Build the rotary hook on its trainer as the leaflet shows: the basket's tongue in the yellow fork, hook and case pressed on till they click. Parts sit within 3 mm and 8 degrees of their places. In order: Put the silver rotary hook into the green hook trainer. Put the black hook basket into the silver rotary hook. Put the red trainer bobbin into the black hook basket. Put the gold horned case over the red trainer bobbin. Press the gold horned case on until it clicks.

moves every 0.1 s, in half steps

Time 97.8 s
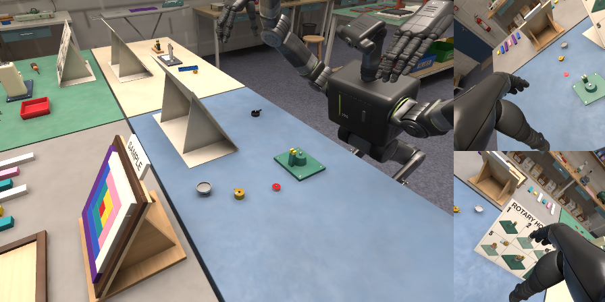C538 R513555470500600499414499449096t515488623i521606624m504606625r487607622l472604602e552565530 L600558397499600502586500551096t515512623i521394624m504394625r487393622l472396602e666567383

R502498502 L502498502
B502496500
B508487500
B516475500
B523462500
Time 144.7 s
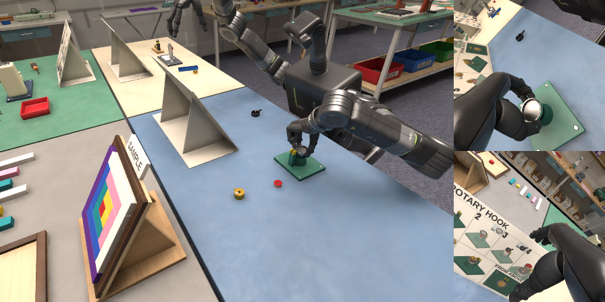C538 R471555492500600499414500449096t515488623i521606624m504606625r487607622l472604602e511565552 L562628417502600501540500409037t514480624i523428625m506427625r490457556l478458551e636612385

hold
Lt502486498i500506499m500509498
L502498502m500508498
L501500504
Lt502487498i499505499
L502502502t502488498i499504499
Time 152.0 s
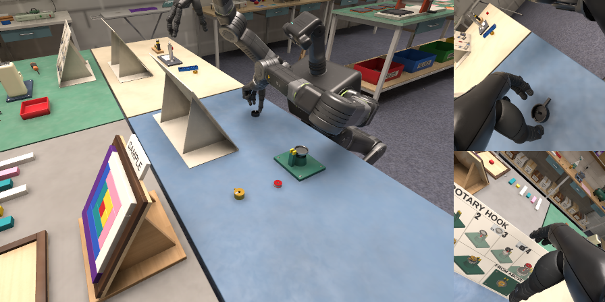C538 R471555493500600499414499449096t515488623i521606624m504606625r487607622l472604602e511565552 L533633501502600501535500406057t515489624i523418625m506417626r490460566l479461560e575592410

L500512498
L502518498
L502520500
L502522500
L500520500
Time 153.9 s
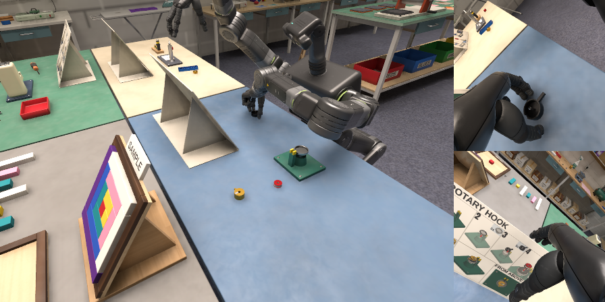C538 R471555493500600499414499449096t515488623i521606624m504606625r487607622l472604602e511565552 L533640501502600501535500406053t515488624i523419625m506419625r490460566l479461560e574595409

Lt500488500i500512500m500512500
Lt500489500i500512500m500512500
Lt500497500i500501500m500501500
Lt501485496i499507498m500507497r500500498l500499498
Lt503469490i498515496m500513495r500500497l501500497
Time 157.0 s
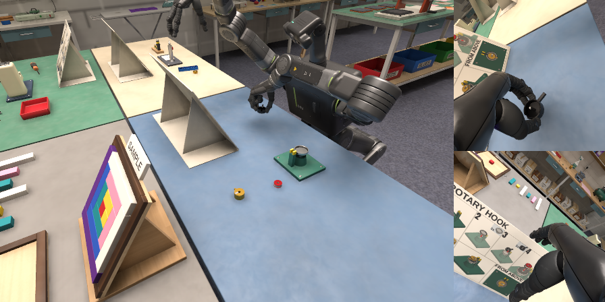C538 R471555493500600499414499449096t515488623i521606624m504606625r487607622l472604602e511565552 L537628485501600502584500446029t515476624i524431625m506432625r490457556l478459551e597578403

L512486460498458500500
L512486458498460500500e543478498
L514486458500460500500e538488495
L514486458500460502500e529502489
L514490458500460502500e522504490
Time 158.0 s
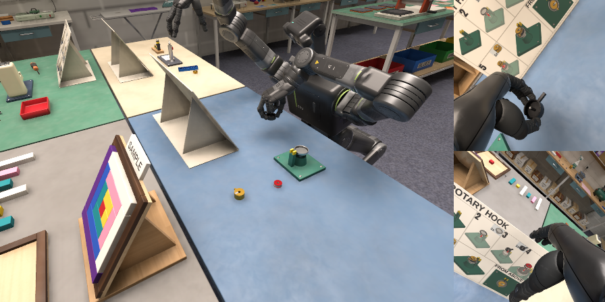C538 R471555493500600499414499449096t515488623i521606624m504606625r487607622l472604602e511564552 L543623464499600502599501513029t515476624i524431625m506432625r490457556l478459551e611576399

L516494458500458500500
L514494458498460500500e505504497
L514494458498458500500e499510494
L514494460500460500500e503506496
L514494460500460500500
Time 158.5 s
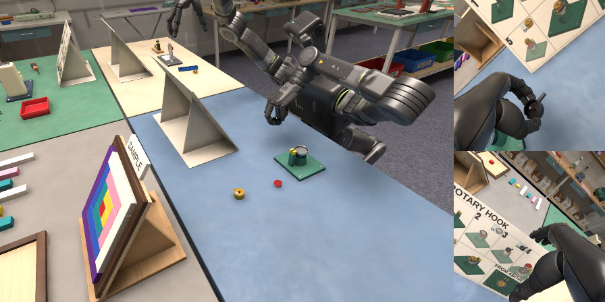C538 R471555493500600499414500449096t515488623i521606624m504606625r487607622l472604602e511565552 L546622453498600502589501546029t515476624i524431625m506432625r490457556l478459551e613578398

L516492458498458500500
L516494458498458498500
L517494456500458500500
L517496456500460500500
L517496456500460500500
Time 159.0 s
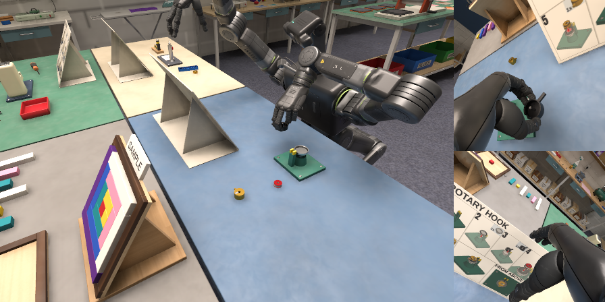C538 R471555493500600499414499449096t515488623i521606624m504606625r487607622l472604602e511565552 L549621442498600501568501574029t515476624i524431625m506432625r490457556l478459551e616577398

L518496459498458500500
L518496459498458500500
L518496461498460500500e510494502
L518498459500460500500e514494503
L520498459500458500500e515490505
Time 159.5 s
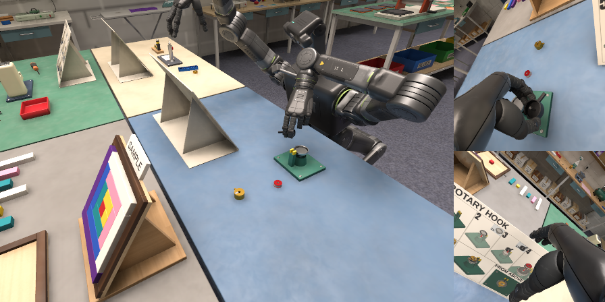C538 R471555493500600499414499449096t515488623i521606624m504606625r487607622l472604602e511565552 L553621431497600500538501592029t515476624i524431625m506432625r490457556l478459551e619576398

L520498459500458500500e511492504
L520498461500460500500
L520498459498460500500
L520498463498462500500
L516498469498466500500
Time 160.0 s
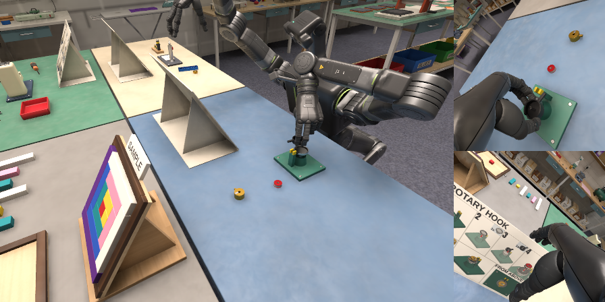C538 R471555492500600499414499449096t515488623i521606624m504606625r487607622l472604602e511564552 L558621421497600499505501600029t515476624i524431625m506432625r490457556l478459551e622576398

L513498476500474500500e505496503
L511498484500480500500e507492505
L508496491500486500500e507490507
hold
L502498500
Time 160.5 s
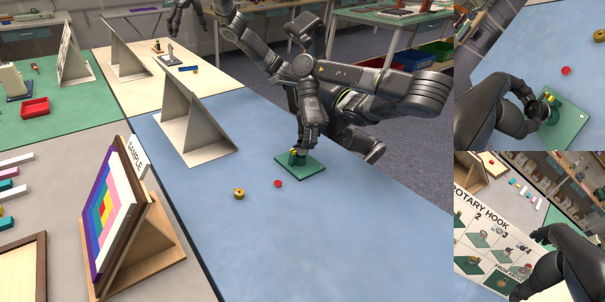C538 R471555493500600499414499449096t515488623i521606624m504606625r487607622l472604602e511565552 L560621416498600499489500599029t515476624i524431625m506432625r490457556l478459551e623575399

hold
hold
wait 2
L499498504t501481495m500507498
hold
hold
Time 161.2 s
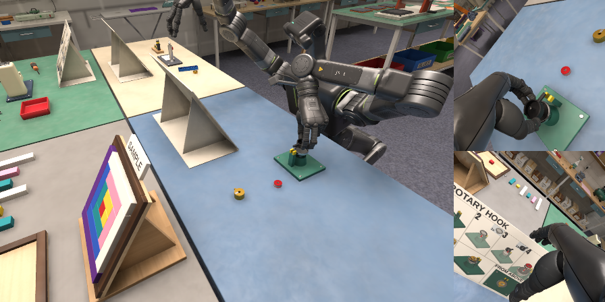C538 R471555492500600499414499449096t515488623i521606624m504606625r487607622l472604602e511565552 L559621417498600499489501599029t514476624i524431625m506432625r490457556l478459551e623574399

L502498502
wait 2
L500502502500498500500
L498506502500496500500
L497508504500496500500
L498506502t502482496
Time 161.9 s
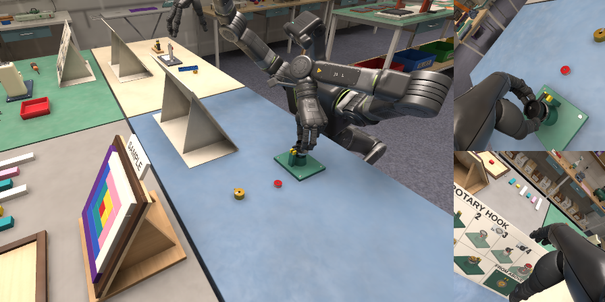C538 R471555493500600499414499449096t515488623i521606624m504606625r487607622l472604602e511565552 L559622417498600499487501599029t514476624i524431625m506432625r490457556l478459551e622575399

L500504502
L502502500
hold
hold
hold
L502500502t502483496m500507498
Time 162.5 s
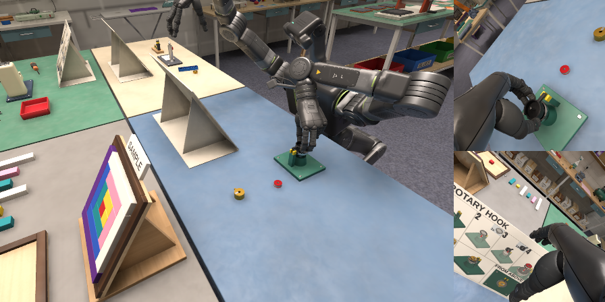C538 R471555493500600499414499449096t515488623i521606624m504606625r487607622l472604602e511565552 L559623417498600499487501599030t514476624i524431625m506432625r490457556l478459551e622575399

hold
L502502502
L502502500i499510498
L502504500
hold
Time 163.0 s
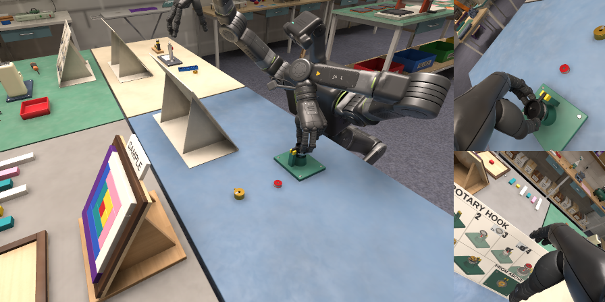C538 R471555493500600499414499449096t515488623i521606624m504606625r487607622l472604602e511565552 L559624417498600499487500599030t514476624i524431626m506432625r490457556l478459551e622575399

L502502502t503484496
L502502502t503485496m500506498
L500502502i498509497
L500502502t501485496
Lt501483496i499510497m500506498
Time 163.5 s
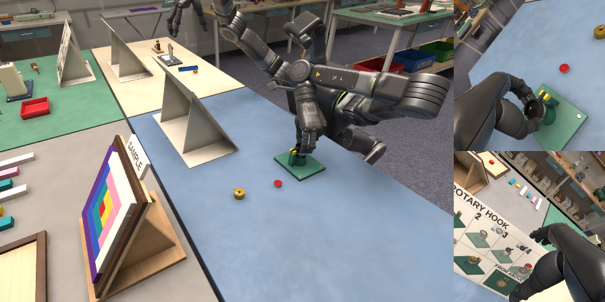C538 R471555493500600499414499449096t515488623i521606624m504606625r487607622l472604602e511565552 L559625417498600499487501599030t515476624i523431625m507432625r490457556l478459551e622576398

L502498502t502478494i499513497m499509497
Lt503476493i499514496m499510497
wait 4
L500498502t502479494i498512497m500509497
Lt501490498i499506499m500504499
Lt500501500i500499500m500499500
hold
Lt500501500i500499500m500498500
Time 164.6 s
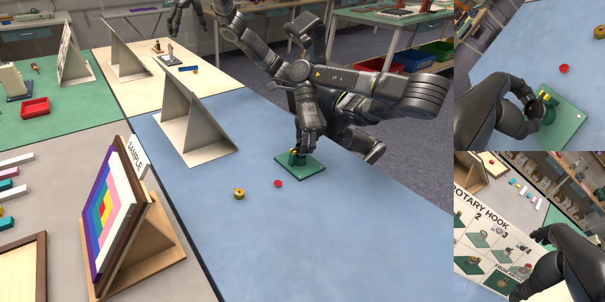C538 R471555493500600499414499449096t515488623i521606624m504606625r487607622l472604602e511565552 L559625417498600499487501599033t515478624i524429625m506431625r490457556l478459551e622576398

Lt500502500i500498500m500498500
Lt500504500i500496500m500496500
Lt500506500i500493500m500491500r500500503l500500503
Li500496500m500491500r500501504l500501503
Lt500502500m500495500r500502507l501502506
Lm501500500r500501504
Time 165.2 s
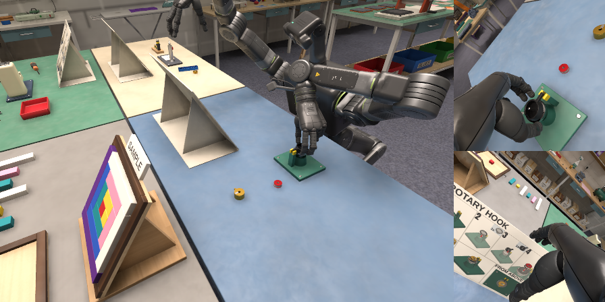C538 R471555493500600499414500449096t515488623i521606624m504606625r487607622l472604602e511565552 L559625417498600499487501599046t515484624i524423625m506421625r490459560l478460555e622576398

Lr500499503l500500503
Lr500500502l500500502
Lr500500502
hold
Lr500501501l501500501
Lr500501501
hold
Lr500500501
hold
L500498502
L494496499
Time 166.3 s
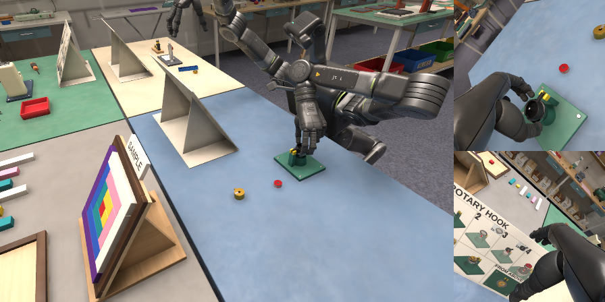C538 R471555493500600499414499449096t515488623i521606624m504606625r487607622l472604602e511565552 L559625417498600499487500599046t515484624i524423625m507422625r490460566l479461560e622576398

L489496494
L484496491
L484498489
L488496489
L494496491
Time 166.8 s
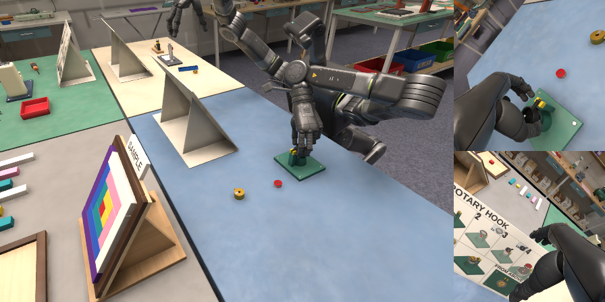C538 R471555493500600499414499449096t515488623i521606624m504606625r487607622l472604602e511565552 L555625414498600499487500599046t515484624i524423625m507422625r490460566l479461560e620576398

L499496494
L503498496
hold
L502498498
L502498498
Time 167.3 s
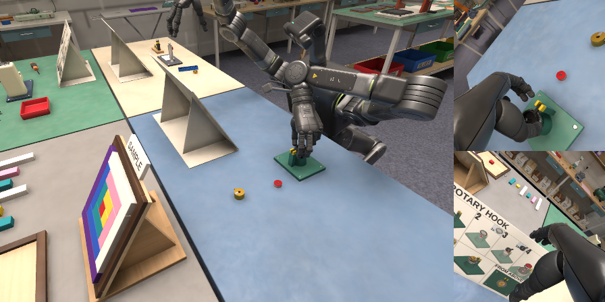C538 R471555493500600499414499449096t515488623i521606624m504606625r487607622l472604602e511565552 L555624413498600499487501599046t515484624i524423625m507422625r490460566l479461560e620577398

hold
L504500501
hold
L502498502
L499498504t500499500
L497498504
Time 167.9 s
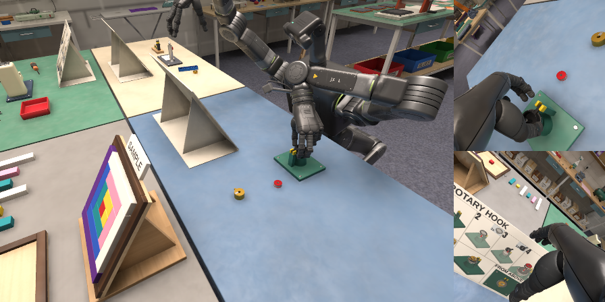C538 R471555493500600499414499449096t515488623i521606624m504606625r487607622l472604602e511565552 L555625413498600499487500599046t515484624i524423625m507422625r490460566l479461560e620577398

L497498504
L497498505
hold
hold
hold
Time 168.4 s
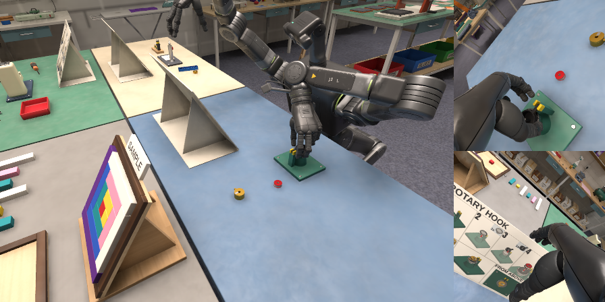C538 R471555493500600499414499449096t515488623i521606624m504606625r487607622l472604602e511565552 L555625413498600499487501599046t515483624i524423625m507422625r490460566l479461560e619576398

L500490502
L500480502
L496468501
L493462496
L485460485498506500500
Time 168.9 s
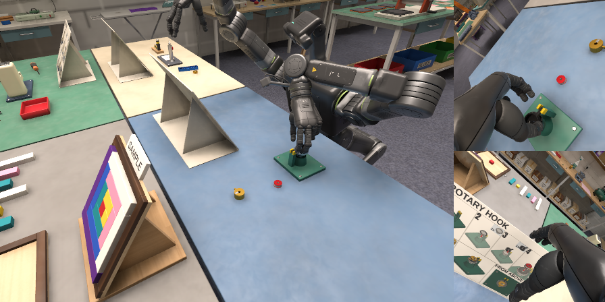C538 R471555493500600499414499449096t515488623i521606624m504606625r487607622l472604602e511565552 L553619413498600499487501599046t515483624i524423625m507422625r490460566l479461560e619575399

L475464473498516500500
L467478461498520500500e501504496
L464496454498522502500e502512492
L467512453498522502500e502518488
L468522455498522502500
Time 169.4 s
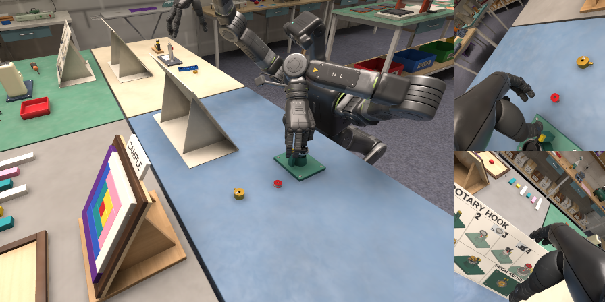C538 R471555493500600499414500449096t515488623i521606624m504606625r487607622l472604602e511565552 L545617402498600498504502600045t515483624i524423625m507422625r490460566l479461560e619577398

L471530462498520502500
L474536466498520502500
L479544471496522501500
L484548477496522501500
L489548486498516502500
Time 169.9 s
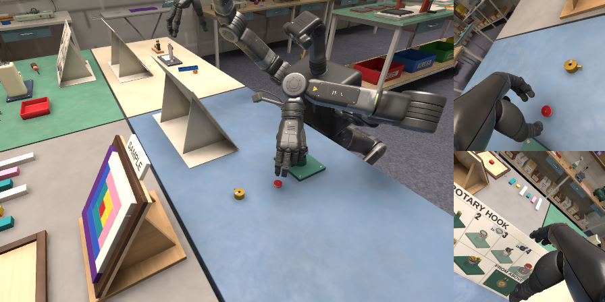C538 R471555492500600499414499449096t515488623i521606624m504606625r487607622l472604602e511565552 L539628395497600497522504597045t515483624i524423625m507422625r490460566l479461560e620584394

L494542491500510500500
L496532497
L500522500
L500510502
L502502502
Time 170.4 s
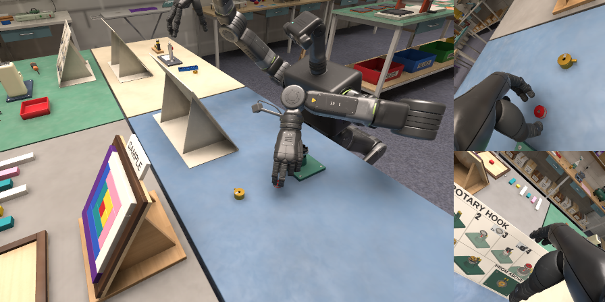C538 R471555492500600499414499449096t515488623i521606624m504606625r487607622l472604602e511565552 L538634394497600497525504597045t515483624i524423625m507422625r490460566l479461560e621587392

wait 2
L500500502t500495500i500505500m500504500e500494502
L500504502
L500508502t500495500i500505500m500504500
L500510502t500496500i500503500m500504500
L500512502t500496499i499502500m499502500
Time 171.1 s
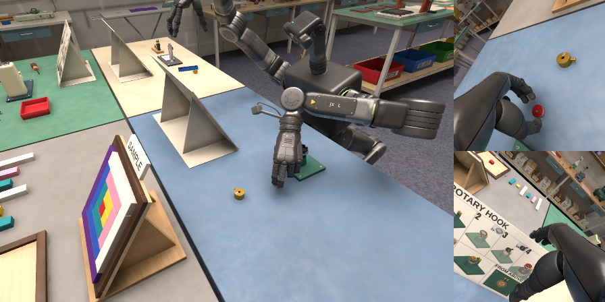C538 R471555492500600499414499449096t515488623i521606624m504606625r487607622l472604602e511565552 L538636394497600497525504597034t516478624i524429625m507427625r490460566l479461560e620587392

L500510502t499501500m499500500
L500510502t500497500i500502500m500501500
L500508502t501488498i500506499m500506499r500500498l500500498
L500508502t500499500i501500500m500502500r500501500l500501500
L502508502i500498500r500500501
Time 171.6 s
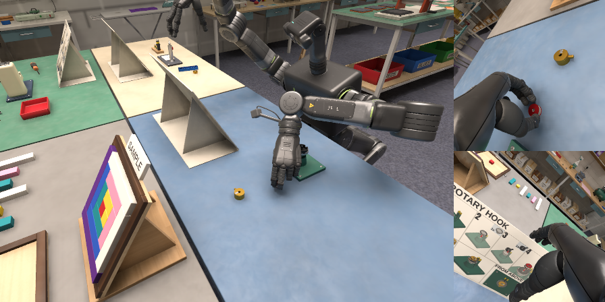C538 R471555492500600499414499449096t515488623i521606624m504606625r487607622l472604602e511565552 L538639394497600497525504597022t516470623i524433625m506432624r490460565l479461559e620588392

L502506502r500500501l500500501
L502504502
L502502502
L502502502t500501500
L502502502
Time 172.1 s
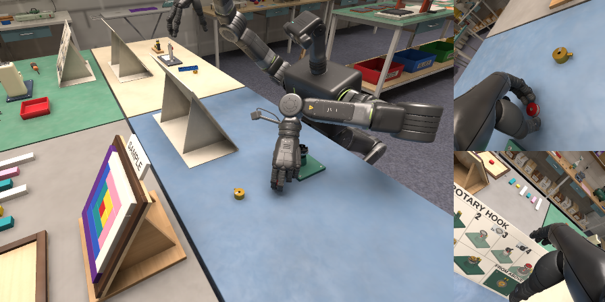C538 R471555493500600499414499449096t515488623i521606624m504606625r487607622l472604602e511564552 L538640394497600497525504597030t515475624i524430625m506430625r490460566l479461560e620589391

L502498502
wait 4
Lt500502501
hold
L502498500
L502498500504500501500
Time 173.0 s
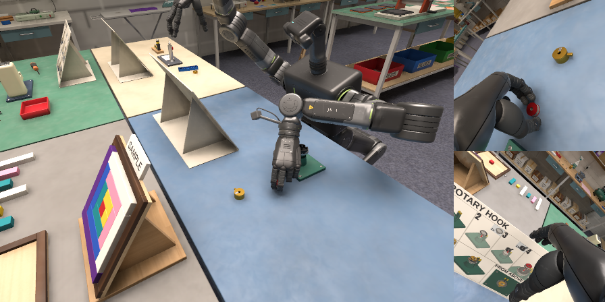C538 R471555492500600499414499449096t515488623i521606624m504606625r487607622l472604602e511565552 L538640394497600497525504597030t515476625i524430625m506430625r490460566l479461560e620589391

L500500500506500499500
L500500500506500499500t499502500
L500500500507500497500
L500500500506500499500
L500500500504500499500
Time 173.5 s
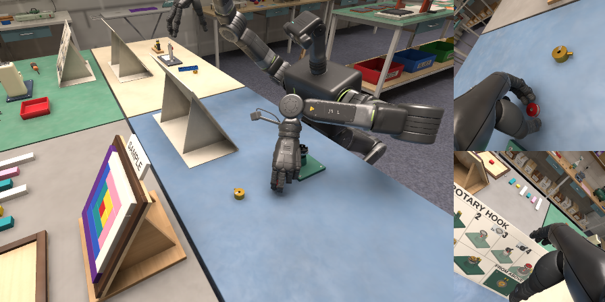C538 R471555492500600499414499449096t515488623i521606624m504606625r487607622l472604602e511565552 L538640394498600503525498597032t515477625i524430625m506430625r490460566l479461560e620590391

Lt500499500
hold
L502500502
L502498502
L502498502498500500500i500499501
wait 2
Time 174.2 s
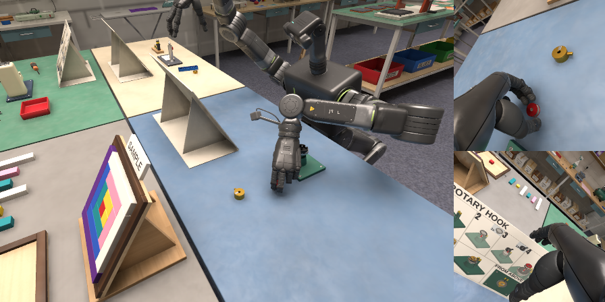C538 R471555492500600499414500449096t515488623i521606624m504606625r487607622l472604602e511565552 L538640393498600502525498597031t515477625i524431625m506430625r490460566l479461560e620590391

hold
hold
L502500502500500502500t500496500i500503500m500502501
L502500502498500502500t500494500i500506500m500504501
Lt500494500m500505500
Lt500494500i500506500m500506500
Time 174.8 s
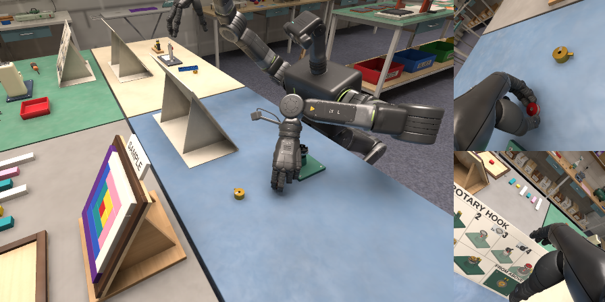C538 R471555492500600499414499449096t515488623i521606624m504606625r487607622l472604602e511565552 L538640393498600501524499597021t515471625i524435626m506434626r490460566l479461560e620590391

Lt500496499i500503499m500502499
Lt501485495i499508497m500507497r500500498l500500498
Lt503476491i498513496m500511495r500500497l501500497
Li498512496r500500497
Lt503478492i498513496m500511496r500500497l501499497
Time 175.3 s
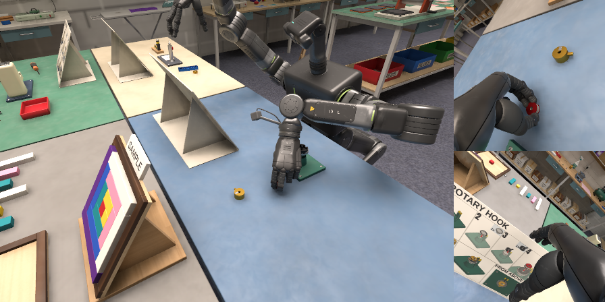C538 R471555492500600499414499449096t515488623i521606624m504606625r487607622l472604602e511565552 L538640393498600501525499597016t515468624i524437625m506436625r490460563l479461557e620590391

Lr500500497
Lt502479493r500500497l500500498
Lt502481493i498512496m499510496r500500497l500500498
Lt502482494i498511497m499509496l500500498
Lt502483494i498510497r500499497l500499498
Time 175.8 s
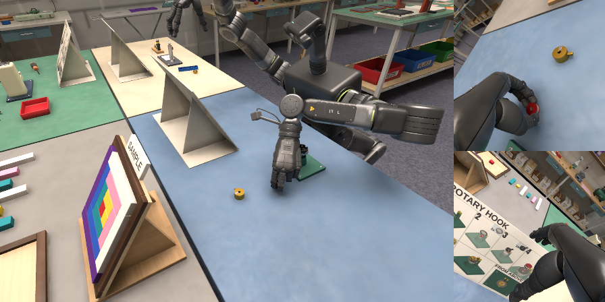C538 R471555492500600499414499449096t515488623i521606624m504606625r487607622l472604602e511565552 L538640393498600501525499597016t515468624i524437625m506437625r490460559l479460553e620590391

Lt503484495i498509497m500508497l500499498
Lt502485495m500507497
Lr500499499l500499499
L502498502
hold
Lt502483494m500508497r499499499
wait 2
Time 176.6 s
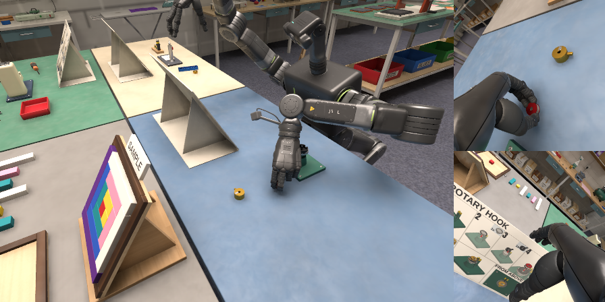C538 R471555492500600499414499449096t515488623i521606624m504606625r487607622l472604602e511565552 L538641394498600501525499597016t515468624i524437625m506437625r490458556l478458551e620590391

L502494502t502481494i498510497r500499499
L502490502i498511497m500509497
L502484502
L502480502
L502480502
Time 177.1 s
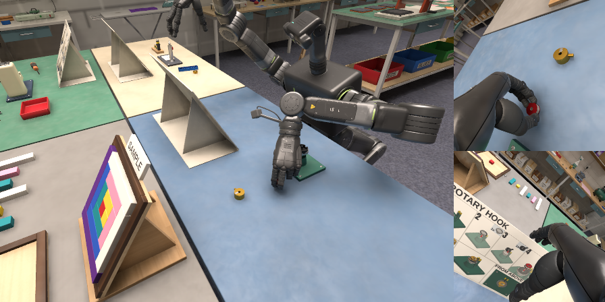C538 R471555492500600499414499449096t515488623i521606624m504606625r487607622l472604602e511564552 L538638394498600502525499597016t515468624i524437626m506437625r490457556l478458551e621589391

L502480502t502484495i498509497m499508497
Lt502485495m499507497
L500492502i499508497
hold
hold
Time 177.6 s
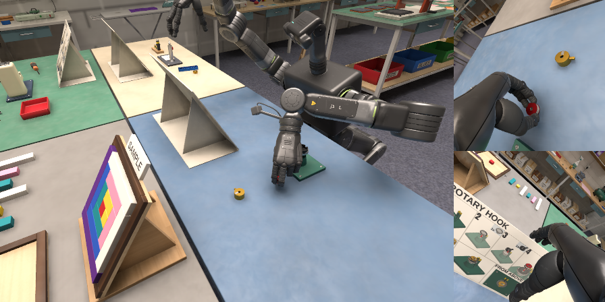C538 R471555492500600499414499449096t515488623i521606624m504606625r487607622l472604602e511564552 L538636394498600501525499597016t515469624i524437625m505437625r490457556l478458551e620589391

Lt502483495i498509497
L502494502t502482494i498510497m500508497
L502486502
L502476502
L503468505
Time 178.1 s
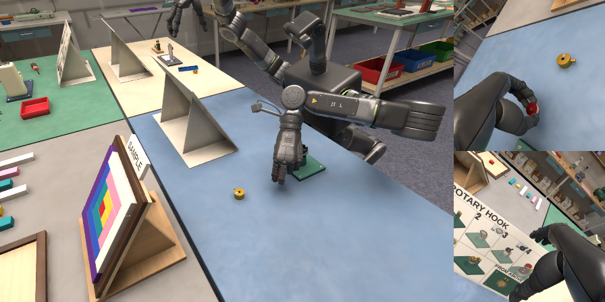C538 R471555492500600499414499449096t515488623i521606624m504606625r487607622l472604602e511565552 L538633394498600501525499597016t515468624i524437625m505437625r490457556l478458551e621588392

L504462509
L508452512
L511448514e504478511
L518448520e508476512
L523456527
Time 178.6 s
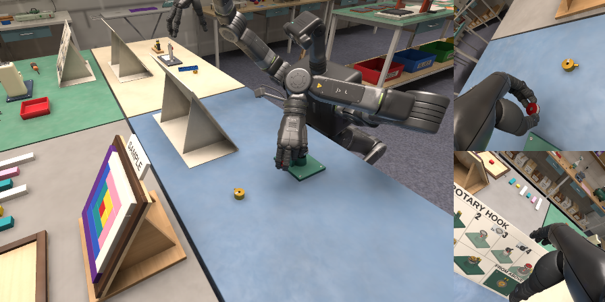C538 R471555492500600499414500449096t515488623i521606624m504606625r487607622l472604602e511565552 L541623397498600501525499597016t515468624i524437625m505437625r490457556l478458551e622584394

L530462534
L533474539
L537482542
L537490542
L536494544
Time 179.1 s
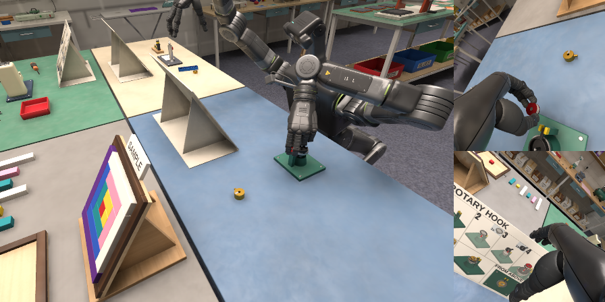C538 R471555492500600499414500449096t515488623i521606624m504606625r487607622l472604602e511565552 L549618406497600501525500597016t515468624i524437625m505437625r490457556l478458551e626581395

L536498544e513492505
L538502544e515490505
L537504540498500500500
L532506535
L525506529
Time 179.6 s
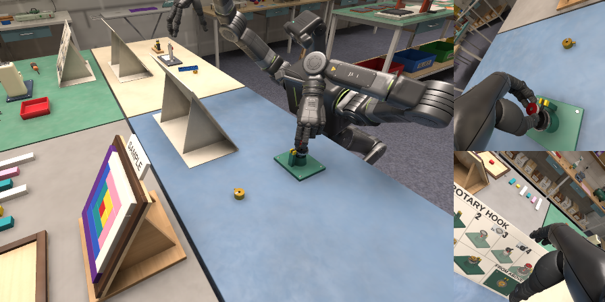C538 R471555493500600499414499449096t515488623i521606624m504606625r487607622l472604602e511564552 L557619415497600500525501597016t515468624i524437625m505437625r490457556l478458551e629580396

L520502522
L513500515
hold
hold
hold
L498500500
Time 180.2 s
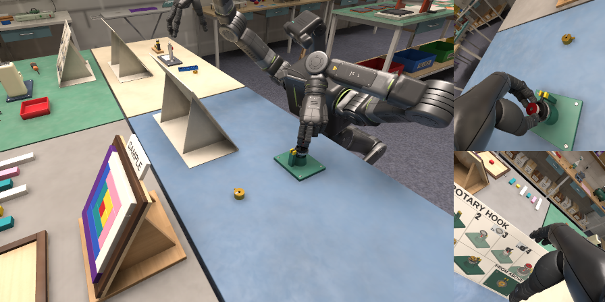C538 R471555492500600499414499449096t515488623i521606624m504606625r487607622l472604602e511564552 L559620418498600500525500597016t515468624i524437625m505437625r490457556l478458551e630580396

L498502498
L498504498t502483495
hold
hold
L502498502
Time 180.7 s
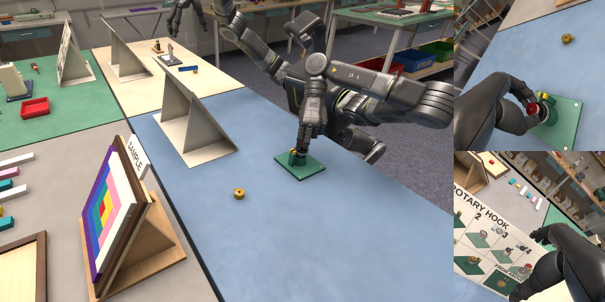C538 R471555492500600499414499449096t515488623i521606624m504606625r487607622l472604602e511564552 L559621417498600500525500597016t515469624i524437625m505437625r490457556l478458551e630580395

hold
Lt502484495i498509497m501507497
hold
L502500502
Lt502485495
L502502502
